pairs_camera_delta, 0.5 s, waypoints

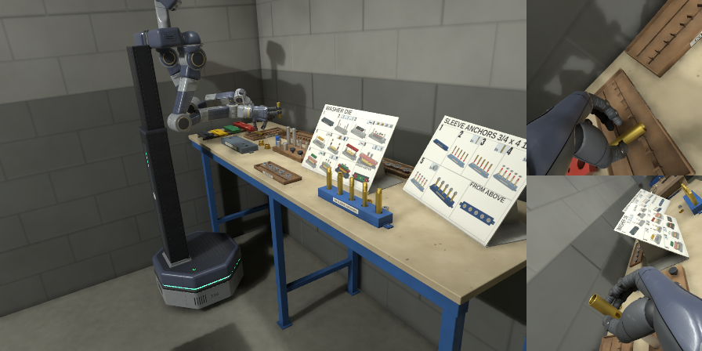R 76 -339 1953, 88 -11 47, 48 29 -83, 15, tips 15 31 124, 24 60 125, 7 61 125, -10 42 56, -22 41 51. L -22 -288 2283, 2 89 45, -87 24 -43, 26, tips 15 -26 125, 24 -68 125, 6 -67 125, -10 -40 66, -21 -39 59. Base. Camera 595, -8 -93 -35

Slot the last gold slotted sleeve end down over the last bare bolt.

R: position x=+0 y=+0 z=+0 grip=-14 thumb thumb_x=+1 thumb_y=+8 thumb_z=-2 index index_x=-1 index_y=-4 index_z=-1 middle middle_x=-1 middle_y=-3 middle_z=-2 ring ring_x=+0 ring_y=-1 ring_z=+0 little little_x=+1 little_y=-1 little_z=+1 | L: position x=+2 y=+29 z=+13 rotation rx=+0.0 ry=+0.0 rz=-0.1 grip=-1 thumb thumb_x=+0 thumb_y=+0 thumb_z=+0 index index_x=+0 index_y=+1 index_z=+0 middle middle_x=+0 middle_y=+0 middle_z=+0 ring ring_x=+0 ring_y=+0 ring_z=-1 little little_x=+0 little_y=+1 little_z=-1 | base forward=+0 left=+0 turn_left=+0.0
